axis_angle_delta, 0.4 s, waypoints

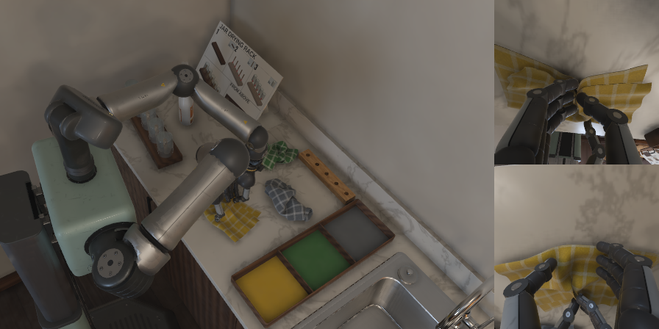R 431 86 932, -1 1 -100, -17 99 1, 61, tips 0 -40 145, 23 39 147, 0 38 147, -23 38 147. L 528 100 934, -30 -4 -95, 22 -98 -2, 2, tips 0 8 143, 23 -7 146, 0 -11 147, -23 -5 145. Base. Camera 32 -782 2320, 33 55 -76, 90 -44 8

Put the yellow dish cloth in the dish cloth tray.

right position: 0.1 0.1 -1.3; rotation: 0.42 -0.83 0.37 0.2; gripper: 6.1; thumb: 0.0 0.0 0.0; ring: 0.0 0.0 0.0
left position: 0.0 0.0 0.0; gripper: 0.0; thumb: 0.0 -0.4 -0.2; index: 0.0 0.0 0.0; middle: 0.0 0.5 -0.2; ring: 0.0 -0.1 0.1
base: 0.0 0.0 0.0
